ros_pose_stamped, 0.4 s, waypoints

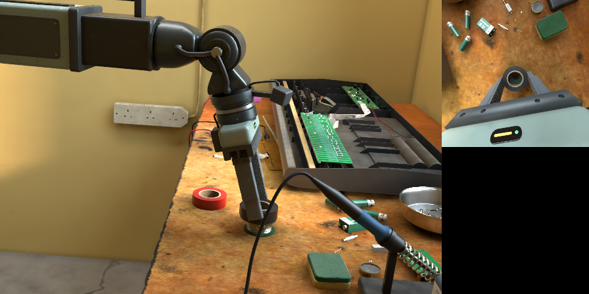R 462 -544 806, 17 -23 -96, -80 -60 0, 61. Camera -146 -1089 1161, 66 69 -31, 74 -67 6
pose: {position: {x: 0.4619, y: -0.5443, z: 0.8064}, orientation: {x: 0.886, y: -0.441, z: 0.130, w: 0.063}}
gripper: {position: 0.0607}

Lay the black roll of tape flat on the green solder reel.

pose: {position: {x: 0.4620, y: -0.5445, z: 0.8058}, orientation: {x: 0.886, y: -0.441, z: 0.128, w: 0.062}}
gripper: {position: 0.0897}
